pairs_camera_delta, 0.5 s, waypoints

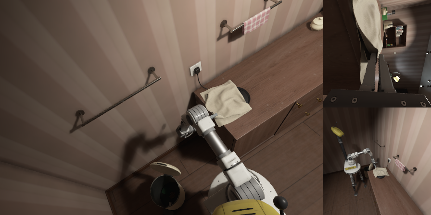R 346 51 1240, 90 -41 14, -3 -38 -93, 6. Camera 1973, -23 -50 -83

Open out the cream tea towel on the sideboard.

position x=-1 y=-1 z=-3 rotation rx=-3.1 ry=+1.4 rz=-0.6 grip=-6
